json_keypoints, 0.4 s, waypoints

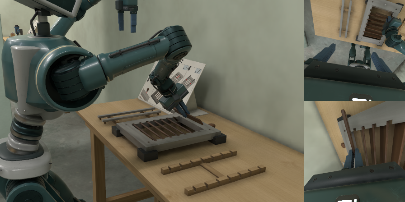R 560 -40 913, 60 -4 -80, -80 0 -60, 6. L 404 189 1242, 0 0 -100, 0 -100 0, 110. Base. Camera -176 -1083 1344, 46 84 -29, 88 -48 1
{"right": {"points": [488.2, -35.3, 1008.9, 570.4, -39.7, 920.6, 549.6, -39.7, 905.1]}, "left": {"points": [403.9, 188.6, 1362.2, 403.7, 123.6, 1242.2, 403.7, 253.6, 1242.2]}, "base": [0.0, 0.0, 0.000]}

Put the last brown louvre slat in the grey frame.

{"right": {"points": [476.4, 4.5, 972.3, 567.4, -0.4, 893.6, 552.8, -0.6, 879.4]}, "left": {"points": [403.8, 189.0, 1361.9, 403.7, 123.9, 1242.0, 403.7, 253.9, 1241.9]}, "base": [-0.1, 0.0, 0.000]}
